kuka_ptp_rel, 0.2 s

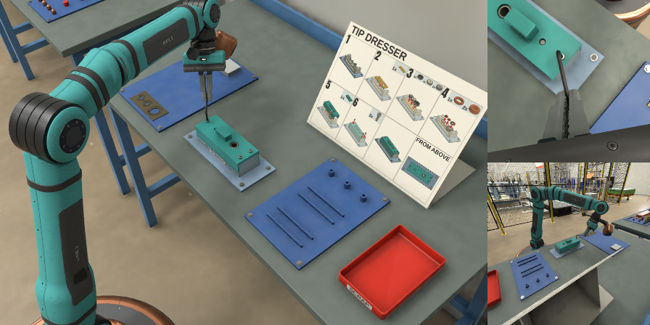R joints -3 13 87 -11 102 -28, 705 -4 100, -36 -20 -91, -51 86 1, 4. Camera -178 -740 1018, 56 40 -72, 52 -85 -7

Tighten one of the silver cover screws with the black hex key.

PTP_REL {A1 2.03, A2 0.80, A3 -1.11, A4 3.17, A5 1.25, A6 7.77}
GRIP(0.0)
